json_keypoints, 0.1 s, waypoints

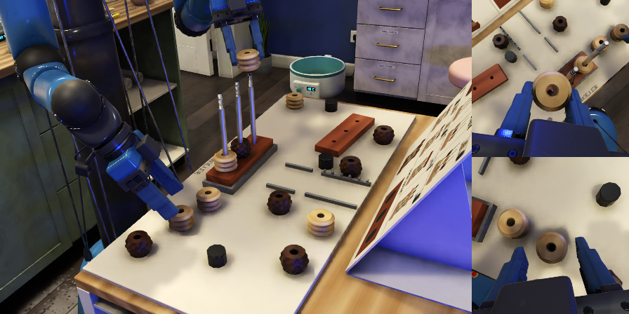R 533 -224 69, 39 39 -84, 71 -70 0, 62. L 461 49 230, 49 -24 -84, -57 -82 -10, 42. Base. Camera 1149 -620 559, -64 58 -50, 70 71 -7
{"right": {"points": [487.2, -271.0, 169.0, 504.4, -195.5, 68.5, 562.6, -253.2, 68.6]}, "left": {"points": [401.9, 77.3, 330.6, 443.4, 23.4, 227.1, 478.5, 73.9, 233.3]}, "base": [0.0, 0.0, 0.000]}

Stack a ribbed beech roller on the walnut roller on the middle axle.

{"right": {"points": [487.8, -270.7, 169.7, 503.8, -195.6, 68.8, 562.6, -252.8, 68.9]}, "left": {"points": [402.7, 78.2, 330.2, 446.8, 28.0, 227.2, 475.9, 70.7, 231.9]}, "base": [0.1, 0.0, 0.000]}
